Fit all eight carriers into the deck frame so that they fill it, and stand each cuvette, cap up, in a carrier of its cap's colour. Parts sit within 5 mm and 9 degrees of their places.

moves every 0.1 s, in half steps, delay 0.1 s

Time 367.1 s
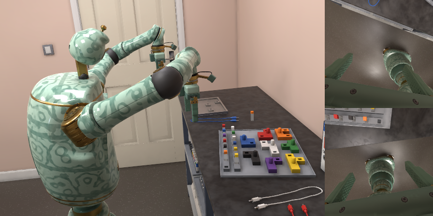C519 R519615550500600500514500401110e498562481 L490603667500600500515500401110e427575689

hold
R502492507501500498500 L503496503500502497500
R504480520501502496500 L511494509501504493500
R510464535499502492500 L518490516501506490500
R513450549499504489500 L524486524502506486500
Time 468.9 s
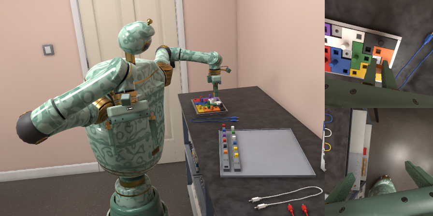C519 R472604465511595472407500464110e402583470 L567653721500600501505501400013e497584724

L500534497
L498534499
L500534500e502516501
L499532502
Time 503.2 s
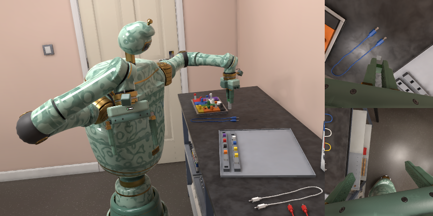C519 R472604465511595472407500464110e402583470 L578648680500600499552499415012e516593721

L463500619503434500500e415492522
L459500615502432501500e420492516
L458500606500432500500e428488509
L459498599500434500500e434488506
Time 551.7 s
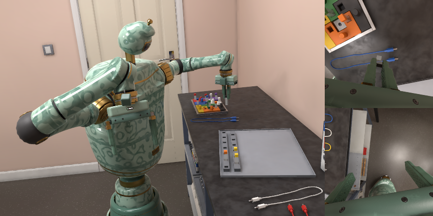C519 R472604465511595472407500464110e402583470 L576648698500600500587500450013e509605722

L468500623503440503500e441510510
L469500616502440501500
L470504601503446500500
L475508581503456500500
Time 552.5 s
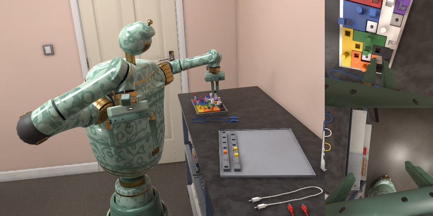C519 R472604465511595472407500464110e402583470 L566652728499600501600501504013e496607724

L499502502
hold
hold
L496506502500498500500
L492514503
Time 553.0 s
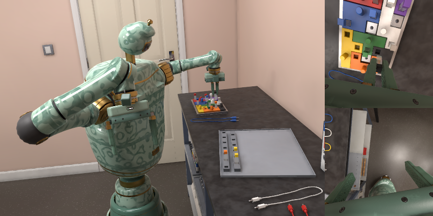C519 R472604465511595472407500464110e402583470 L566653729498600501600502505013e496608724

L493528502
L497538500e495522496
L500546500e497528495
L500544500500500497500e500528494
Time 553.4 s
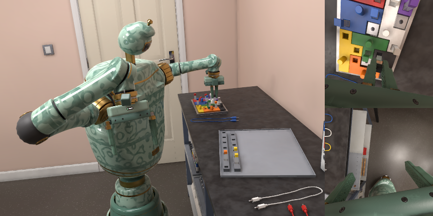C519 R472604465511595472407500464110e402583470 L565660729498600501600502505013e495612723

L500532500
L500520500
hold
hold
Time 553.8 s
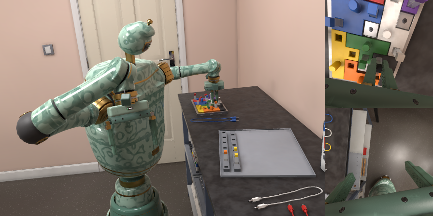C519 R472604465511595472407500464110e402583470 L565665729499600501600501505013e494614722

hold
L500500500500500500510
L500500500500500500509
hold
hold
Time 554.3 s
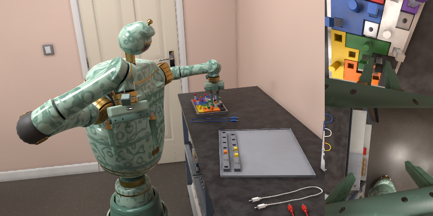C519 R472604465511595472407500464110e402583470 L565666729499600501600501505021e494614722

L499484502
L497460500
L504448480500502500500e503474505
L513450445499504502500e520474504
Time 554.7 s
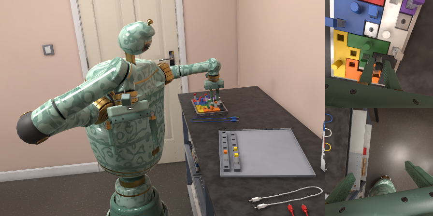C519 R472604465511595472407500464110e402583470 L565660729499600501600500505021e494611723

L524464412500508503521e531472503
L528482389502512501500e543476500
L530494377500514500500e554480496
L529498372497516500500e563482491
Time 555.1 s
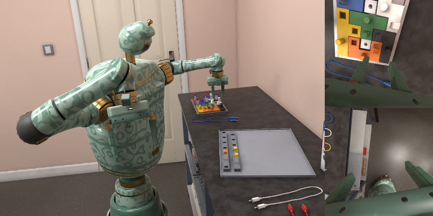C519 R472604465511595472407500464110e402583470 L571654710499600502600501498042e502606723

L526500372497520500500e571478488
L525500371499524502500e577478482
L521502372499526502500e582480476
L518500373498528499500
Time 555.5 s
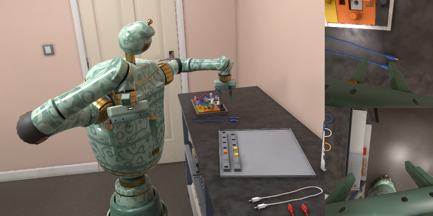C519 R472604465511595472407500464110e402583470 L577654683499600502599502483042e519601720

L514500371498530499500
L509498370497534500500
L504498371497536500500
L499500370497540500500
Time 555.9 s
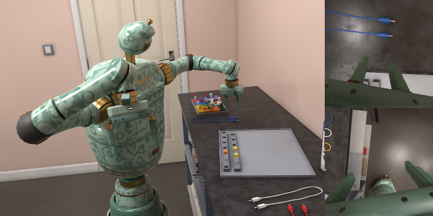C519 R472604465511595472407500464110e402583470 L580654656499600502592501462042e537595710

L495500369498544499500
L491498370498546499500e581470416
L487498372497546500500
L484498372497550500500
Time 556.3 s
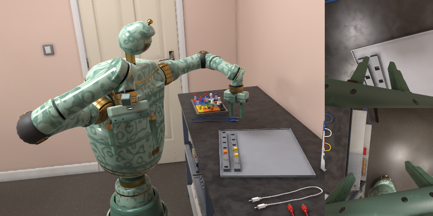C519 R472604465511595472407500464110e402583470 L579654629500600502576501435042e555590692

L478500373497554500500
L474498371497556500500
L473498373497558500500
L470498373497560500500
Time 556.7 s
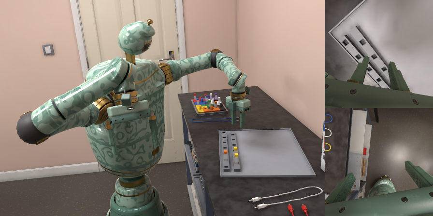C519 R472604465511595472407500464110e402583470 L575654602500600501546501411042e566588669

L467500379497558500500
L468502390497556497500
L472504404497550497500
L479508421497542500500
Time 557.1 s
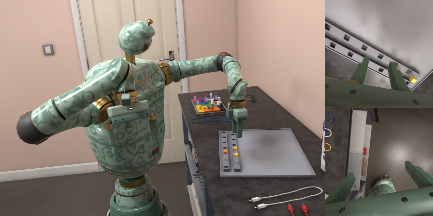C519 R472604465511595472407500464110e402583470 L568655578500600501507501400042e570589647

L485512442497532500500
L492518464498522499500
L497514482498512499500
L498506493
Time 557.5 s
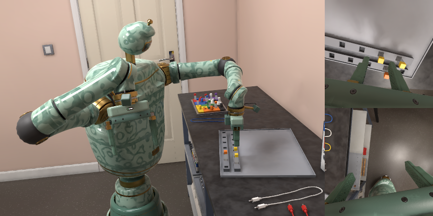C519 R472604465511595472407500464110e402583470 L565658567500600501486501401042e569592638

hold
hold
hold
L500510503
L500520503
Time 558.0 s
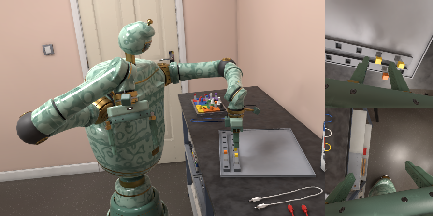C519 R472604465511595472407500464110e402583470 L565658567500600500485500401042e569593638

L500532503
L500536500
L500528500
L499514502500500500460
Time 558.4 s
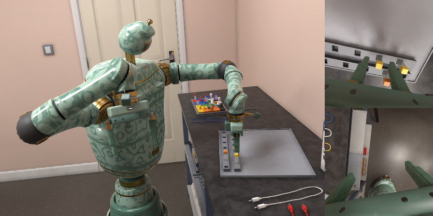C519 R472604465511595472407500464110e402583470 L565665567500600500485500401042e569597638

L499502502500500500460
L499500502500500500466
hold
L500496500
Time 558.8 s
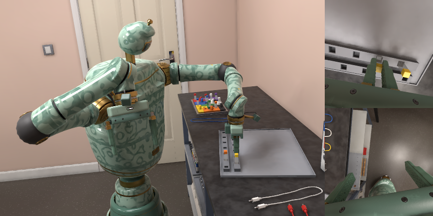C519 R472604465511595472407500464110e402583470 L565666567500600500485500401013e569597638

L500478500
L500456503
L505430512
L509418529500498500500
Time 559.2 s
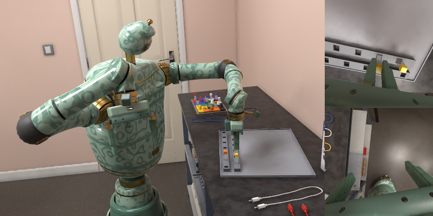C519 R472604465511595472407500464110e402583470 L566658568500600500485500401013e569592639

L522434567500494500500
L534460601500492500500
L541482623502490501500
L540494630502486501500
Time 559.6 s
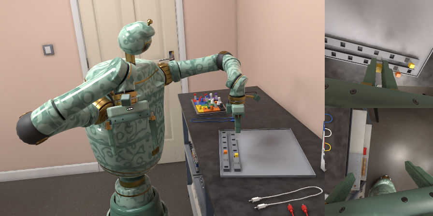C519 R472604465511595472407500464110e402583470 L572648586500600499490499400013e568586658

L538498631502482501500
L533500629502482501500
L531500635502478501500
L527500634503476500500
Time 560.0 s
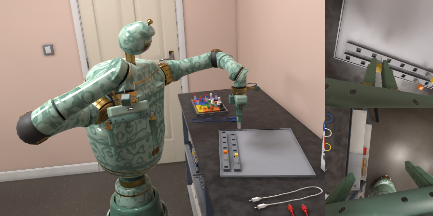C519 R472604465511595472407500464110e402583470 L579648613500600499504499400013e560589684

L519500633503474500500
L514502634503470500500
L505502637500466500500
L500500638500464500500
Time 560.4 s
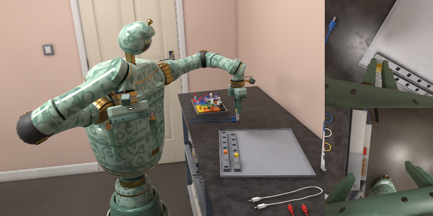C519 R472604465511595472407500464110e402583470 L582648641500600499524499403013e545593704

L490498637503462500500
L481500635503460500500
L473500632502456501500
L465500631502454501500
